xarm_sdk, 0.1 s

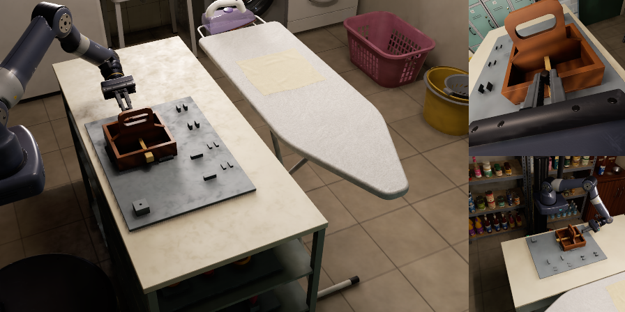R 487 160 93, -1 -94 -34, -100 1 0, 12. Base. Camera 175 -1435 1198, 31 70 -64, 91 -42 -2
arm.set_servo_cartesian([487.5, 159.6, 93.0, -179.9, -70.1, -90.6])
arm.set_gripper_position(96)
base.move(0.0, 0.0, 0.0)

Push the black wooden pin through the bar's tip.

arm.set_servo_cartesian([488.5, 159.4, 89.6, -179.9, -70.1, -90.6])
arm.set_gripper_position(0)
base.move(0.1, 0.2, 0.0)
